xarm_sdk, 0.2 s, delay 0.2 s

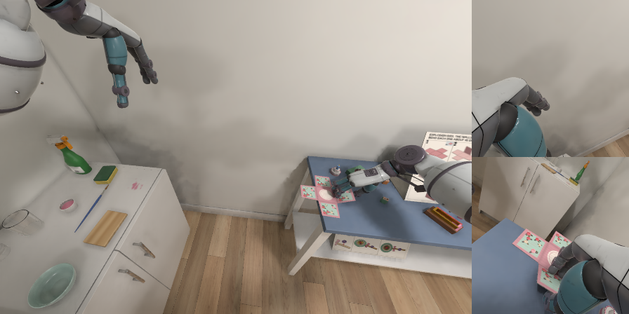R 667 -456 21, 1 0 -100, 9 100 0, 40, tips 21 53 150, 30 111 154, 6 116 154. L 600 291 495, 0 0 -100, -100 0 0, 119, tips 21 14 152, 30 -130 154, 6 -130 154. Base. Camera 187 8 667, 72 6 -69, 9 -100 0
right.set_servo_cartesian([666.6, -456.3, 21.1, 179.9, 0.8, 174.8])
right.set_gripper_position(284)
right.move_thumb(21.4, 53.2, 150.4)
right.move_index(30.2, 110.8, 154.4)
right.move_middle(5.8, 115.9, 154.2)
left.set_servo_cartesian([599.7, 291.1, 494.8, 180.0, 0.0, -90.0])
left.set_gripper_position(850)
left.move_thumb(21.4, 13.5, 151.9)
left.move_index(29.9, -129.6, 153.6)
left.move_middle(5.8, -130.1, 154.5)
base.move(0.0, 0.0, 0.0)

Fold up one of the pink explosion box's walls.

right.set_servo_cartesian([666.2, -457.7, 16.9, 180.6, 0.6, 174.8])
right.set_gripper_position(224)
right.move_thumb(22.0, 60.1, 147.8)
right.move_index(30.2, 108.4, 154.4)
right.move_middle(5.7, 115.1, 155.1)
left.set_servo_cartesian([600.4, 290.5, 494.7, 179.9, 0.0, -90.0])
